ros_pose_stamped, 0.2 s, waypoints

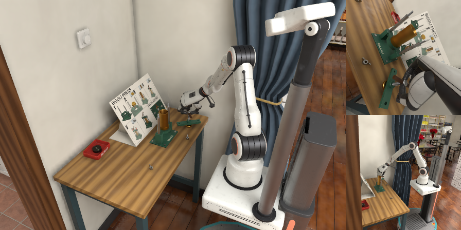R 496 -431 940, 14 -32 -94, 91 41 0, 4, tips 25 48 154, 25 85 156, 9 61 102, -14 57 91, -30 56 82. Base. Camera -30 911 1889, 36 -75 -55, -90 -43 0
pose: {position: {x: 0.4957, y: -0.4312, z: 0.9401}, orientation: {x: 0.535, y: 0.826, z: -0.098, w: 0.149}}
gripper: {position: 0.0039}
thumb: {thumb_x: 0.0251, thumb_y: 0.0482, thumb_z: 0.1539}
index: {index_x: 0.0252, index_y: 0.0853, index_z: 0.1562}
middle: {middle_x: 0.0091, middle_y: 0.0615, middle_z: 0.1024}
ring: {ring_x: -0.0143, ring_y: 0.0570, ring_z: 0.0910}
little: {little_x: -0.0303, little_y: 0.0555, little_z: 0.0820}
base: {forward: 0.0000, left: 0.0000, turn_left: 0.000}

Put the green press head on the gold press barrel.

pose: {position: {x: 0.4962, y: -0.4318, z: 0.9515}, orientation: {x: 0.535, y: 0.826, z: -0.098, w: 0.150}}
gripper: {position: 0.0000}
thumb: {thumb_x: 0.0267, thumb_y: 0.0649, thumb_z: 0.1454}
index: {index_x: 0.0293, index_y: 0.0674, index_z: 0.1461}
middle: {middle_x: 0.0091, middle_y: 0.0615, middle_z: 0.0976}
ring: {ring_x: -0.0143, ring_y: 0.0570, ring_z: 0.0872}
little: {little_x: -0.0292, little_y: 0.0566, little_z: 0.0781}
